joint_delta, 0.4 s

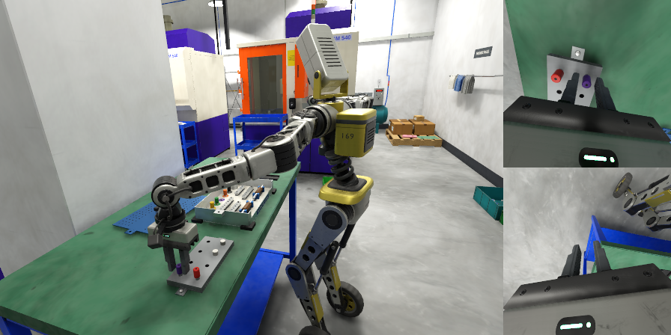R joints 79 95 -72 126 -85 96 -11, 300 -385 147, 0 0 -100, -68 73 0, 24. L joints 101 110 -109 56 92 -80 -125, 121 751 41, 0 0 -100, 95 32 0, 30. Torso joints 425. Base. Camera -376 1051 478, 60 -74 -32, -79 -61 -5

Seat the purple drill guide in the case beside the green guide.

L500500499500500500500470 B500500500
